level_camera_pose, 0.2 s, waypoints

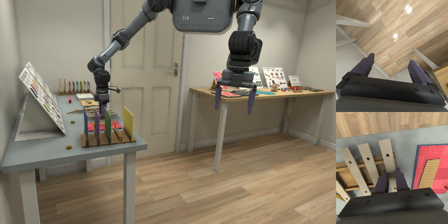R -349 367 1210, 0 100 0, 55 0 -84, 23. L 229 170 718, 0 100 0, 95 0 -31, 94. Base. Camera 397, 2 27 96, 100 -6 0
R413592553500600500555500416023 L557542429500600500595500469094 B500500500

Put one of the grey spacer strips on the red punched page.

R413589551500600500555500416000
